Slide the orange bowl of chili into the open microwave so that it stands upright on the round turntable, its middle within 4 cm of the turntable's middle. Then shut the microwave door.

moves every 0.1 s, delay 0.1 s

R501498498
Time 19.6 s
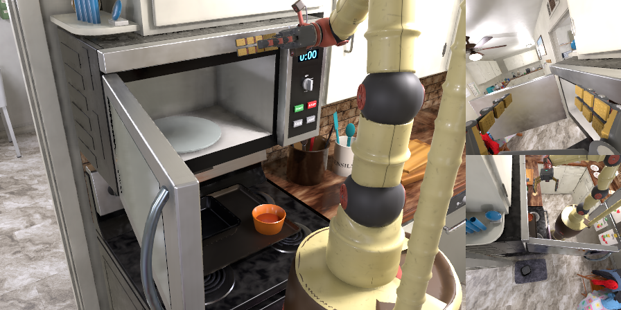C528 R506568526408507461464527589132e571518459

R505507497500502499500
R511519496501504498500
R518532495501507497500
R522543495502509496500
R523549494502510495500
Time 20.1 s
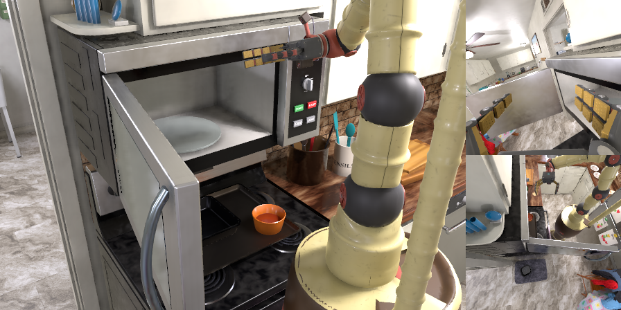C528 R511579525406510469472527592132e572518457

R523550496502511495500
R522551497502511495500
R521551498502510494500
R521551499502510494500
R520551500502511494500
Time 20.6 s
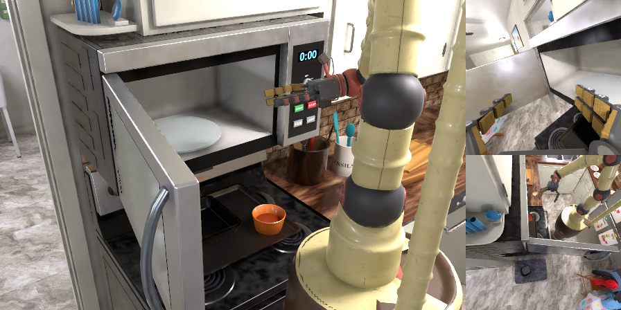C528 R523607524402518489494525597132e575520459

R519551502501511493500
R519552502501511493500
R518552504502511494500
R517552506502512494500
R516552508502512493500
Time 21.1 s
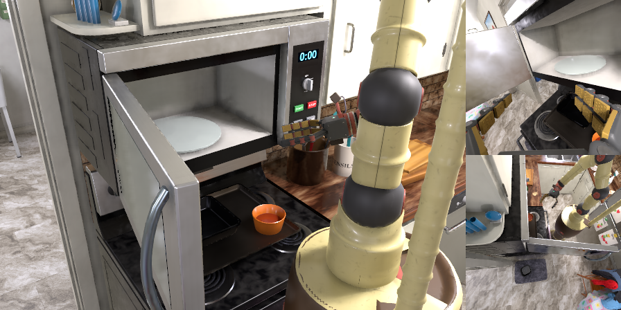C528 R532633526404526508514522597132e581525470

R515552508502512493500
R514552510501511494500
R513552512501512494500
R512552514502512494500
R510552515502512493500
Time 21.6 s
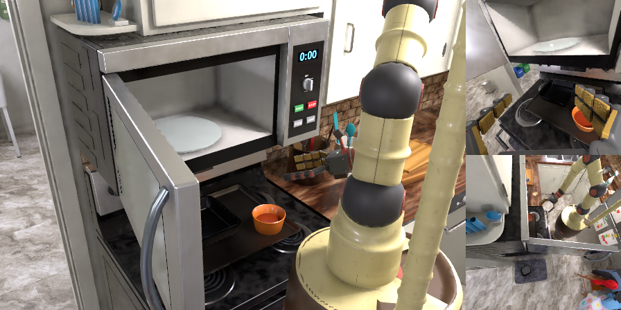C528 R540664532411535530538516591132e591537486

R509552517501512493500
R507551519501512494500
R506550521502512494500
R505549523502512494500
R503549525502512494500
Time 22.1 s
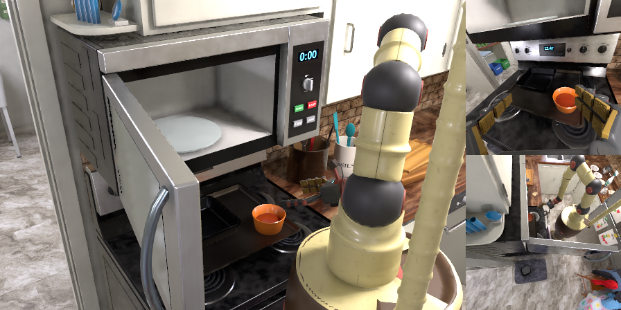C528 R544690542422541547555510583132e596558504

R501548526502512494500
R500544526501511495500
R499539525501510495500
R499531521501508496500
R499520515501506497500
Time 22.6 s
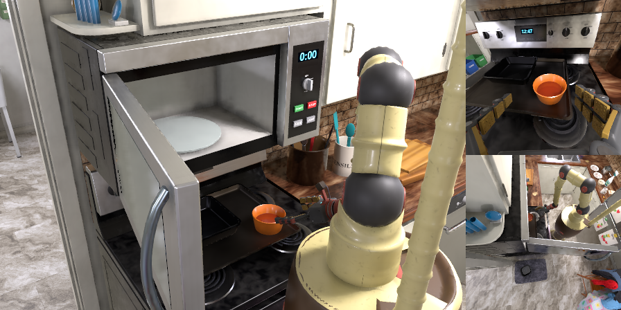C528 R544717557437546562571502571132e591580518

R500510509501504498500
hold
hold
hold
hold
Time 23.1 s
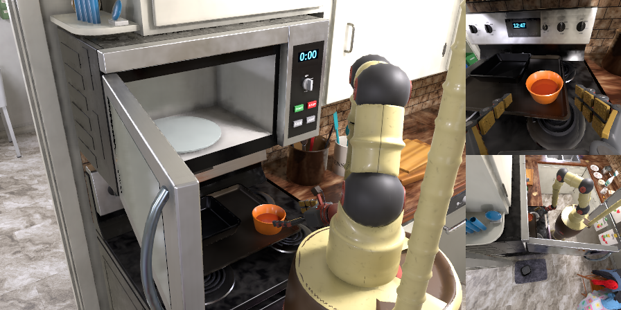C528 R544722560440547565574500568132e587586521

hold
hold
R501497499
R501496499
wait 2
R499500500
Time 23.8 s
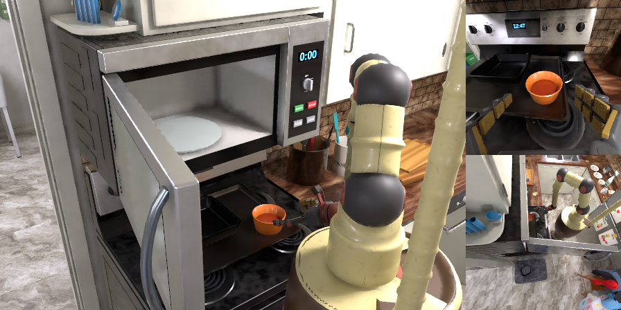C528 R544721560440547565574500568132e587585520

R494507507
R488514514
R482519520
R480521523
R478520523
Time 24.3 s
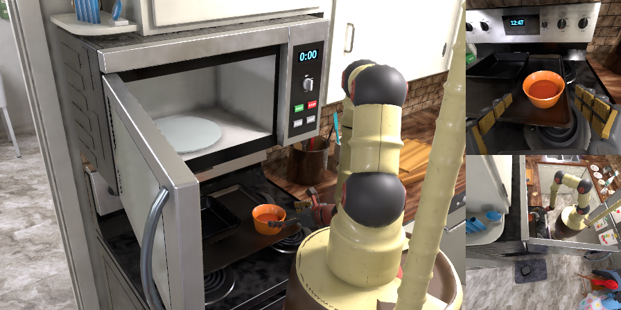C528 R539727566440547565574500568132e581591524

R479517522
R482513519
R486510515
R490507511
R493504507
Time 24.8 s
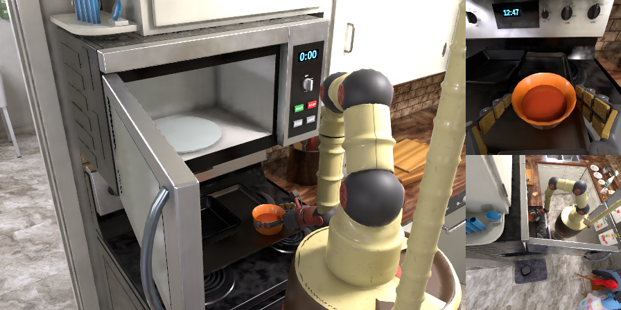C528 R528737578440547565574500568132e571600530

R497501503
hold
hold
R500499499500500500471
hold
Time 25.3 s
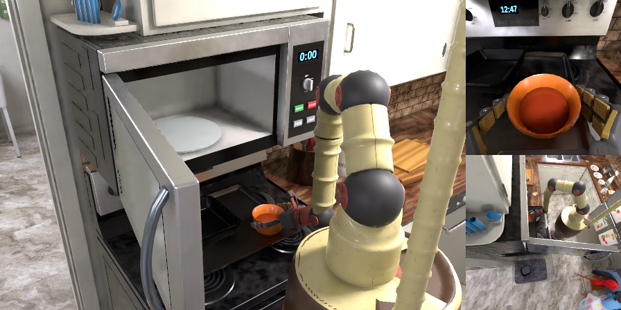C528 R526738580440547565574500568132e568602530

hold
hold
R501498499500500501500
R500499498
hold
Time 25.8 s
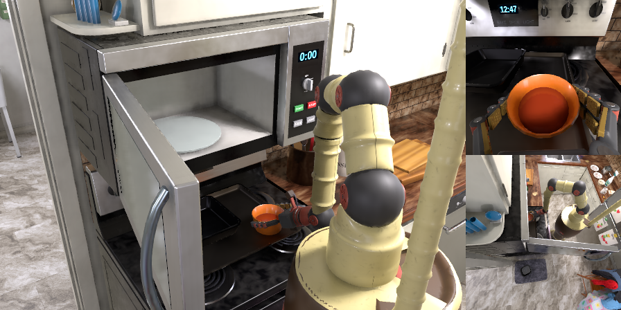C528 R527738580441547566574499567120e568602530

hold
hold
hold
hold
hold
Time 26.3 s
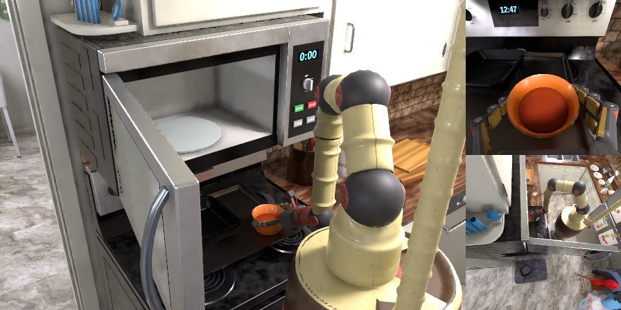C528 R527738580441547566574499567119e568602530

R500492498
R500482497
R500468496
R501457490500498500500
R500451481501497500500
R500450475501496500500
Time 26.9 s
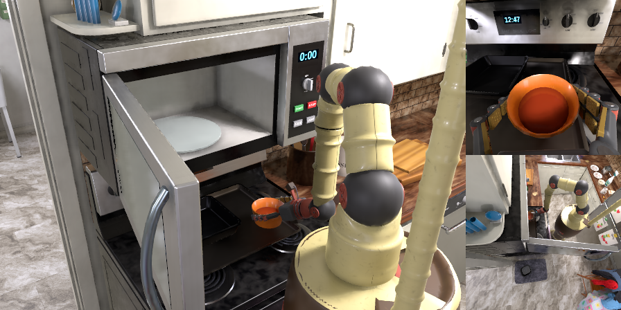C528 R526727578440547565574500568119e568590526

R498453468500496501500
R498456464500495501500
R497460460500494501500
R497461459500493501500
R495461459500493501500
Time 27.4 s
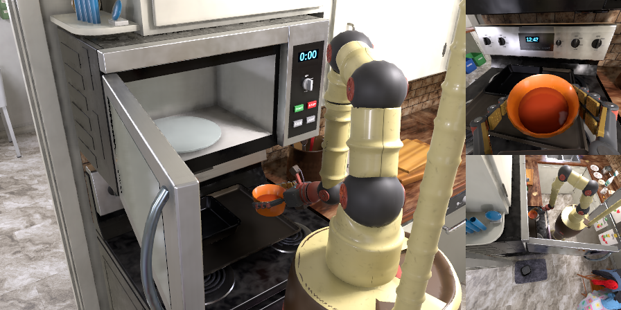C528 R526706563437548561569500572119e570567512

R494459461501493501500
R491456464501494501500
R489453467500494501500
R486451473500494500500
R485449478500494500500
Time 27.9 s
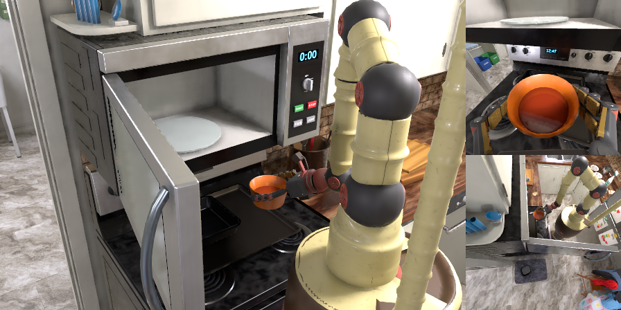C528 R521682541430547553560500580119e571546492

R482448483500494501500
R480447487501494501500
R477448491501494501500e498474441
R475449493500495501500e501482438
R475454496500496500500e503488448
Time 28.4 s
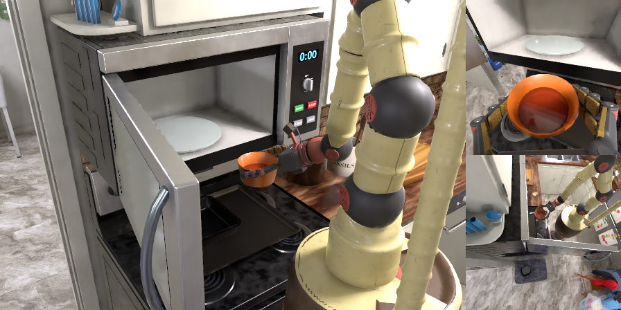C528 R511657532425547546552500585119e568527462

R478461498501497500500e504492463
R483472501501497501500e503496480
R489481502e501498490
R495490502
hold
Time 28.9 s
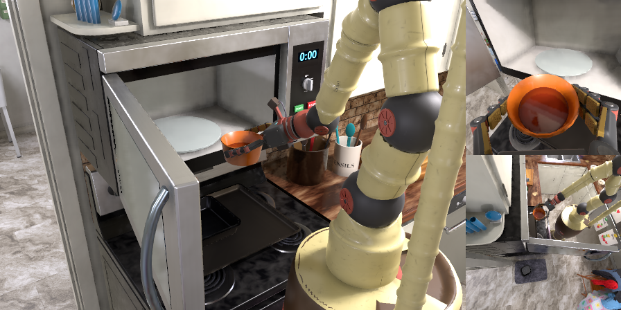C528 R500640531422547542548500588119e570523444

hold
R502497499
hold
hold
hold
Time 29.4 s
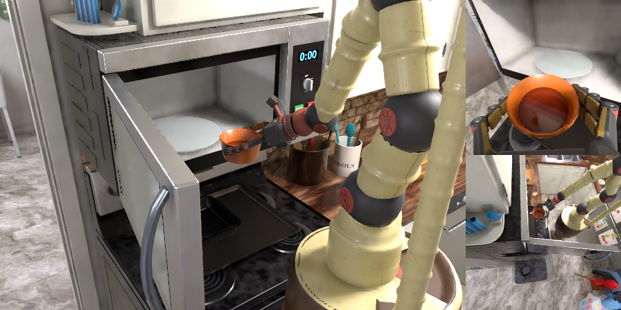C528 R499639532422547542548500588119e570523444

R502497498
hold
hold
hold
R496498505
R490498513500501500500
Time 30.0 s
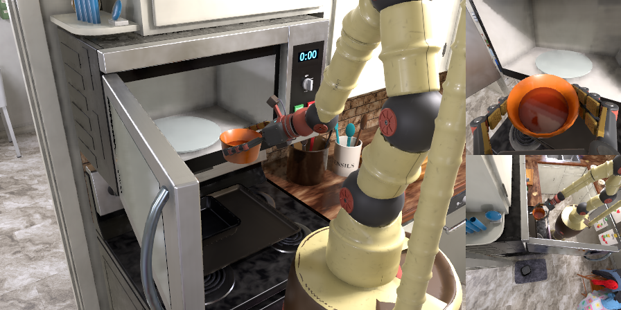C528 R500639531422547542548500588119e570523443

R482499522500503500500
R476500529500504500500
R471500534500504500500
R468499538500504500500
R467499540500505500500
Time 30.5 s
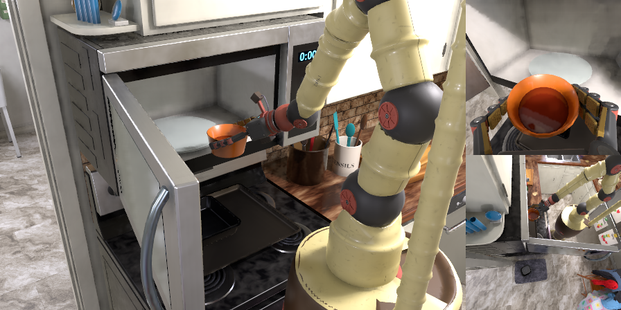C528 R488640544424547546552500586119e565525455

R466499539500506500500
R466499538500506500500
R467499538501505500500
R467499539501505500500
R467500539501505500500
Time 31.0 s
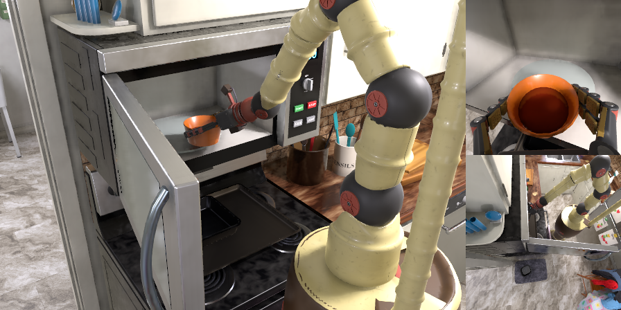C528 R470641564429548551559500581119e553530471

R467501538501505500500
R469502536500505501500
R474503530500504501500
R480503524501503500500
R486502516501503500500
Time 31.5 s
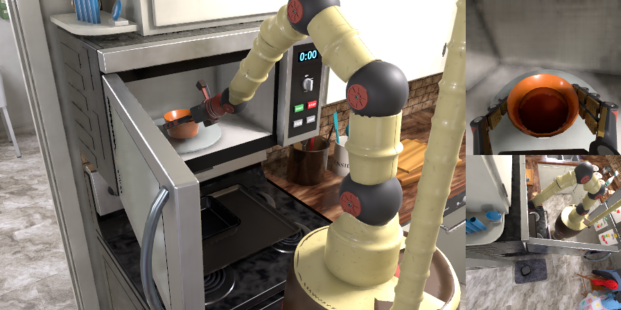C528 R452644586433548557565501576119e541539485

R492500509
R498499503
hold
hold
hold
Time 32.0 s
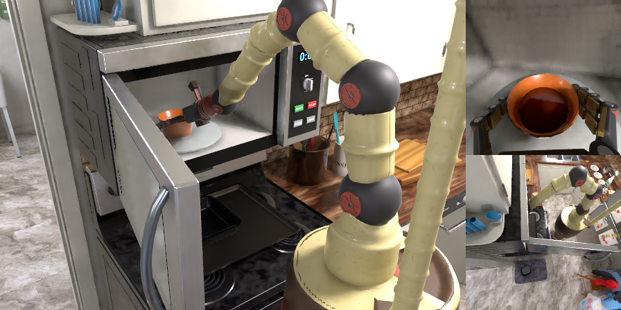C528 R446647593435547560568500574119e537543488

hold
R500499498
R501501498
R501497498
hold
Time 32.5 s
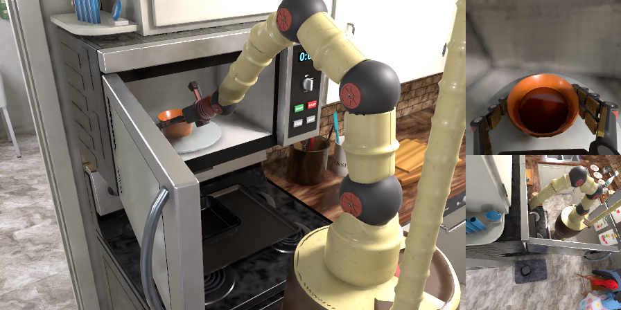C528 R446647593435547560568499574119e536543489

hold
R502497498
hold
hold
R501498499500500500515
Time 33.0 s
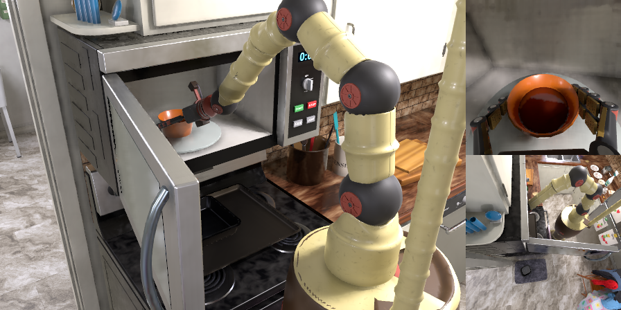C528 R446647593435547560568500574119e537543489

hold
R501498498
hold
hold
hold
hold
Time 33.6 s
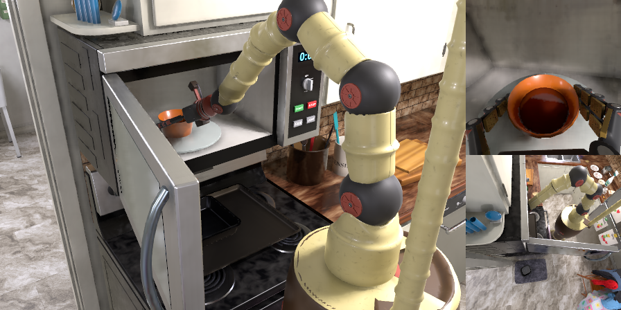C528 R446647593435547560568500574130e536543489

R505496494
R512491488
R521487478500499501500
R529484469500497501500
R534485463500496500500
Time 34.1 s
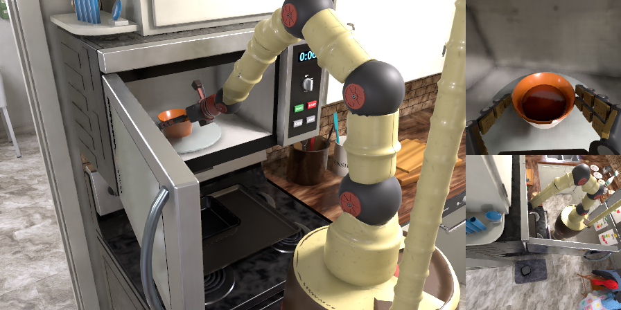C528 R449645590435547560567500574132e540540484

R536486460500495500500
R536489459500495500500
R535491458500494500500
R535493457499493500500
R535493456499493500500
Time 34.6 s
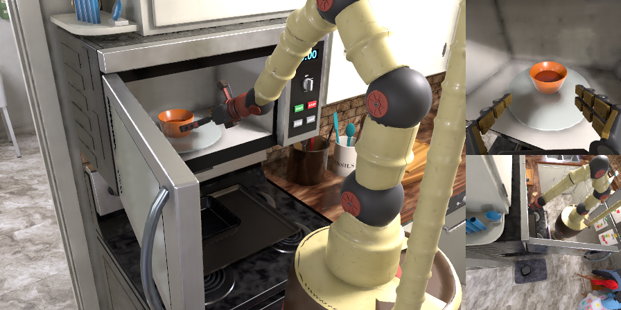C528 R469638567430546554561500579132e555530469

R536494456500493500500
R536494456500492500500
R532495460499493500500
R525497468499494499500
R515499480
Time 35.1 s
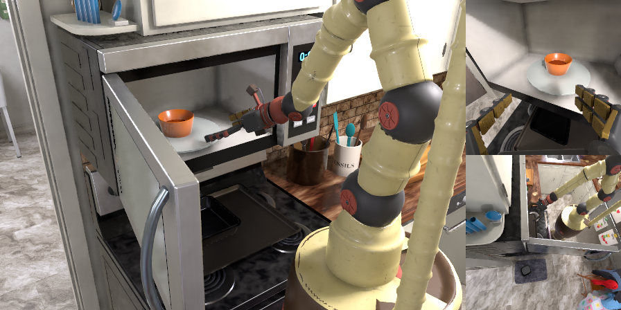C528 R488636545423546545551500586132e566524452

R506499492499498500500
R501499499
hold
hold
hold
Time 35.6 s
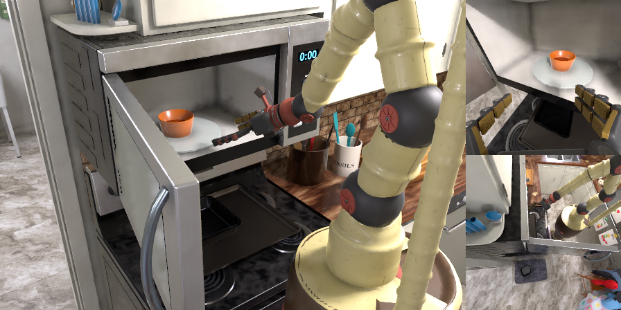C528 R492636540422547542548500588132e568523448

hold
R503498498
R502498499
hold
hold
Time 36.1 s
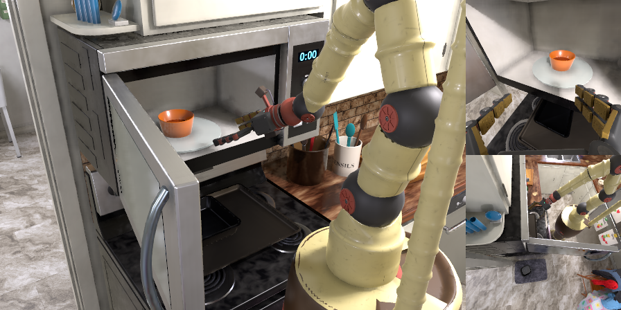C528 R492635540422547542548500588132e568523448

hold
R500489498502496497460
R498478496503492494460
R495468492503488491460
R493463487503486489500
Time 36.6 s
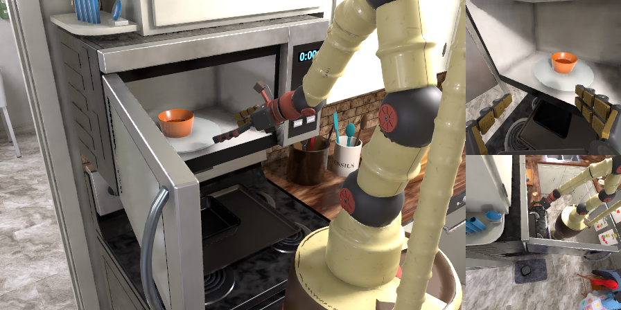C528 R492633540422548540544497590132e569521445

R492459482504485489500
R491458477504485489500
R489458470504484489460
R488458464504485489460
R489460460503486489460
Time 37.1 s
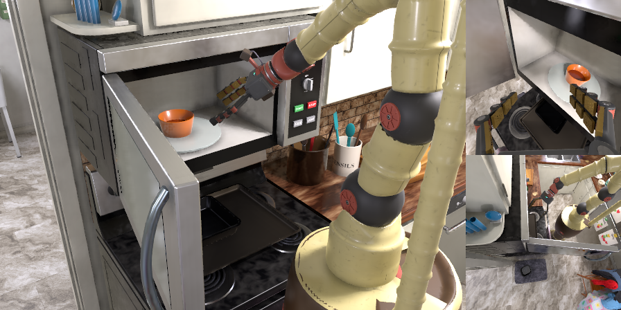C528 R486611529425563522515483597110e575517431

R489461457503487490460
R488464455502487491460
R487466454502488492460
R487468454502489493460
R488470452501490494460
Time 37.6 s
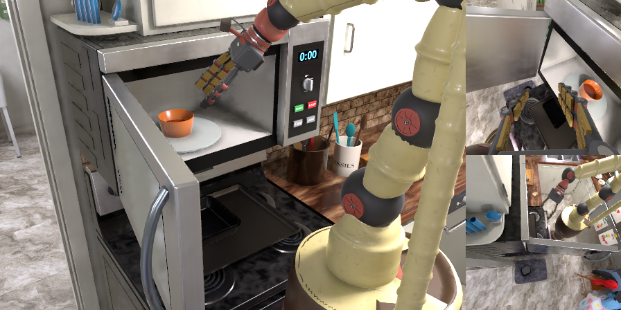C528 R480592507435575511489477597064e588518419

R488471451501490494460
R487472451501490494467
R485474451501490494500
R483475451501491494500
R481477451501491494500
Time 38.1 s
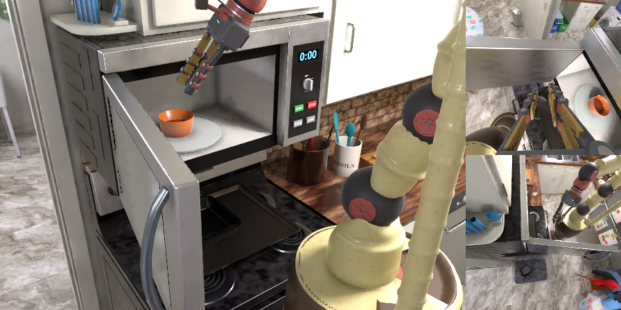C528 R473577481443582505471474592019e600519422

R480478451500491494500
R478480451500490494500
R476481451500490494500
R474484451501491494500
R473486451501491495500
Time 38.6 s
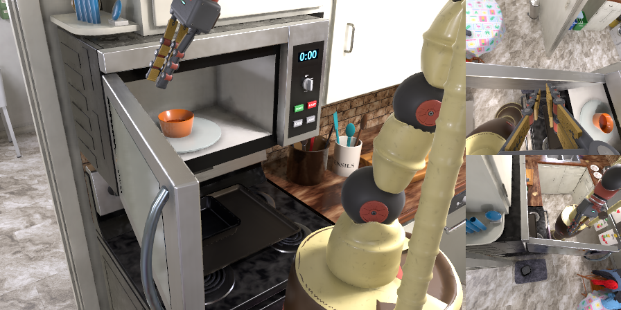C528 R461566455453588500454476585013e595516436

R471488452500491495500
R470490454500492495500
R470493459500493495500
R473495464500494496500
R480497474500495497500
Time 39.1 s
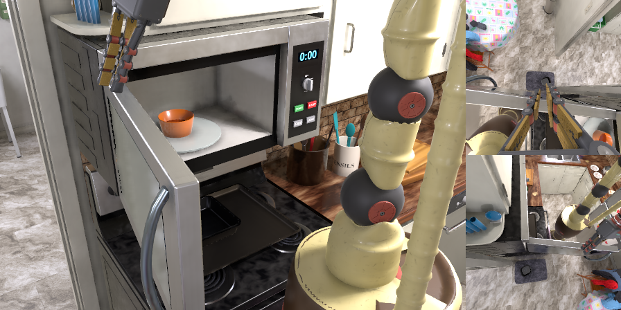C528 R445560431463593498441478578013e574514441

R488498484499496498500
R496499493
R501498499
hold
hold
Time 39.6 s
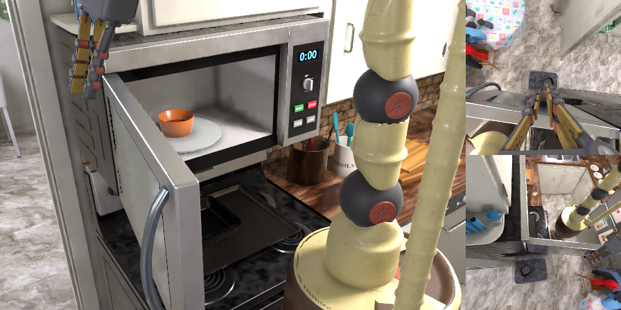C528 R438560422466594496436480574013e564514440

hold
hold
R500500501
R500500503
hold
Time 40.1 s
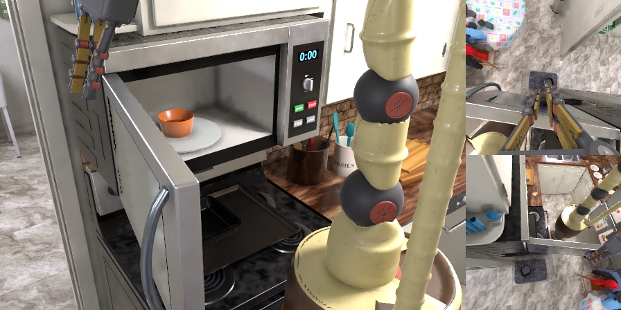C528 R437560422466594496436480574013e563514440

hold
hold
hold
hold
R502502501e496503499
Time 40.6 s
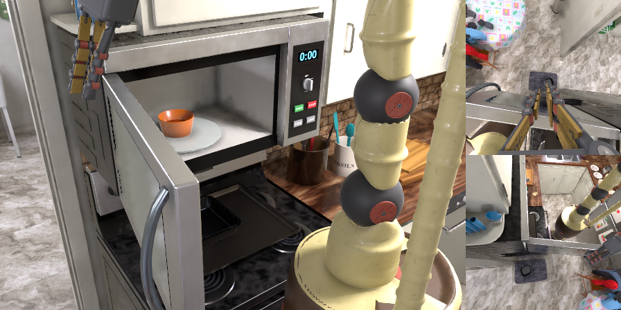C528 R437560423466594496436480574013e563514440

R502508501e497509500
R502516501e497516500
R502522502e497520500
R502523502e497521500
R502520501e497520500
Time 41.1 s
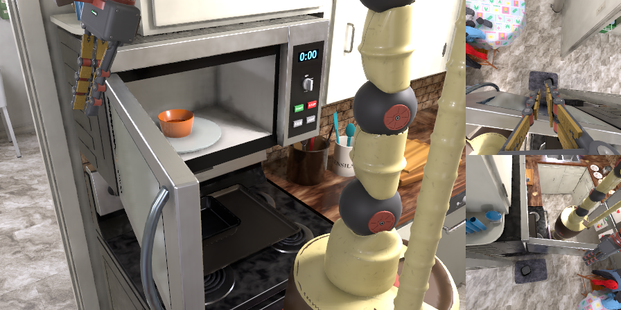C528 R437569423466594496436480574013e563520440

R502517501e496520499
R502517501e496520499
R502518501e496520499
R502517501e496520499
R502517502e496520499
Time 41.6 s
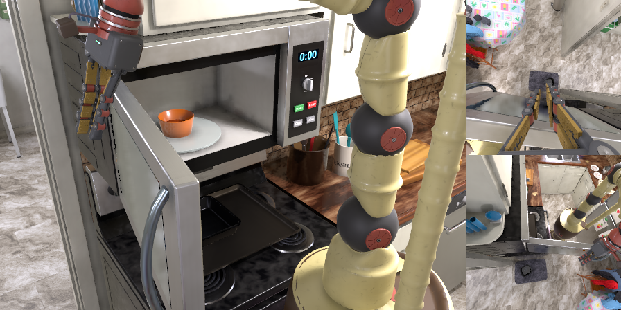C528 R437578423466594496436480574013e563530440

R502517502e496520500
R502515501e496520499
R502508501e495516499
hold
hold
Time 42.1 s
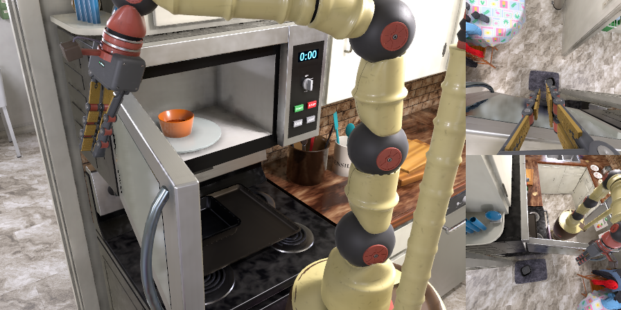C528 R437587423466594496436480574013e563541440

hold
R502499501
hold
R506499503
R513499506
R523497510501500500500
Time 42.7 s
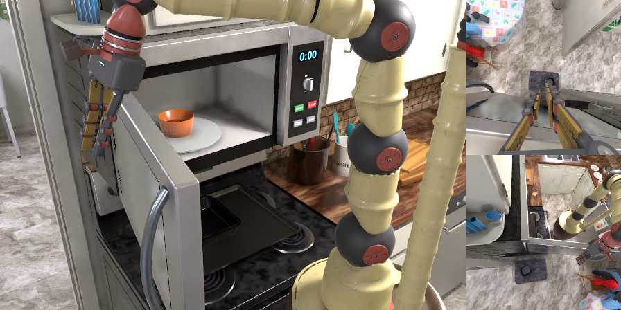C528 R438587423466594496436480574013e564541440

R530496514
R536497516501501499500
R539498518501501498500
R542498521501501498500
R542498523501502498500
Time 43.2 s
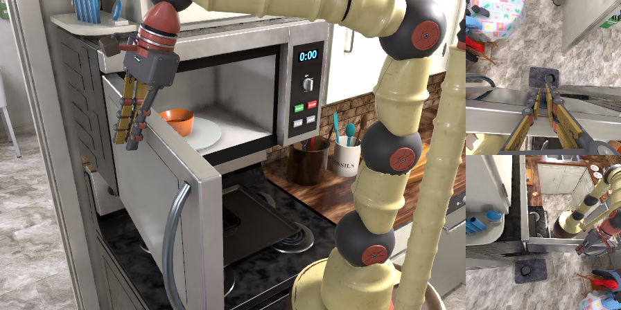C528 R451587429467594497436480574013e579541441

R540499525502502498500
R538499527
R536499529503502498500
R535498531503502498500
R533498533503502498500
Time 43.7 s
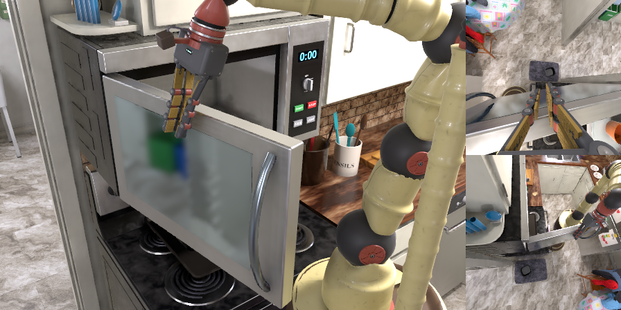C528 R472587442468595500438480575013e597543440

R532499536504502498500
R530499538505502498500
R528499539505502498500
R525498541505502498500
R522498542505502498500
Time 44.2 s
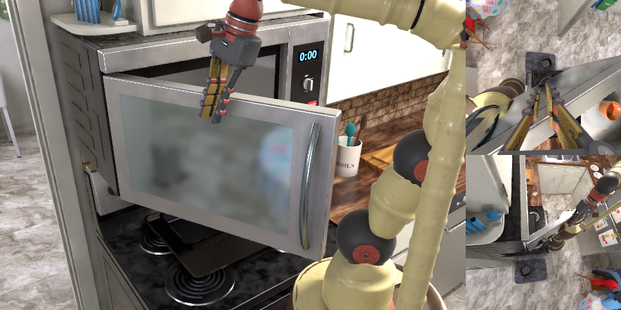C528 R489587462471595507440476576013e606547431

R520499544505502498500
R518499545505502497500
R516499546505503498500
R513499547506503499500
R510498547507502500500
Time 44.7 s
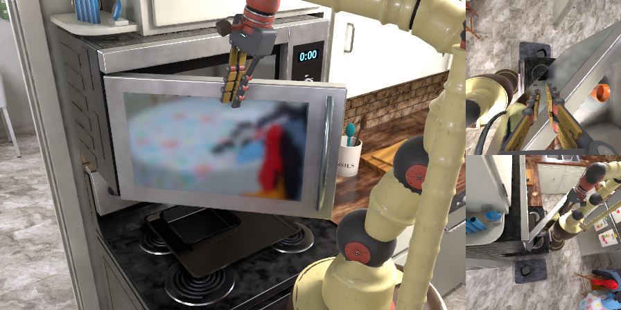C528 R499587484474595514442472576013e602547421

R508498547507502501500
R505498548508502501500
R503498548508502501500
R500498548508502501500
R498499547507502501500
